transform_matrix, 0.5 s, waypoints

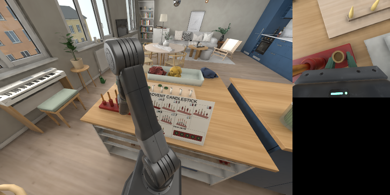R 445 261 55, 49 -11 -87, -22 -98 0, 33. Base. Head 15 40. Camera -87 23 666, 74 19 -64, 25 -97 0
matrix: 0.845 -0.221 0.487 0.445 -0.190 -0.975 -0.111 0.261 0.500 0.001 -0.866 0.055; gripper: 0.033
base: 0.000 0.000 0.000
head: 0.256 0.700

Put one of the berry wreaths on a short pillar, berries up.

matrix: 0.845 -0.223 0.487 0.446 -0.196 -0.975 -0.107 0.260 0.498 -0.005 -0.867 0.059; gripper: 0.053
head: 0.253 0.700
